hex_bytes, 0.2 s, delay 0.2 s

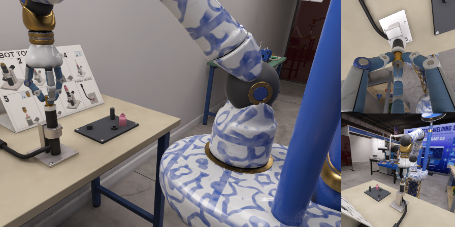R -329 253 672, 0 100 0, 99 0 12, 17, tips 0 -17 147, 14 8 147, -14 8 147. Camera 450, 3 38 92, 100 -7 0

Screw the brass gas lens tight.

8008008007FD8003DDD5C8007E47F48148057F67E68107F5
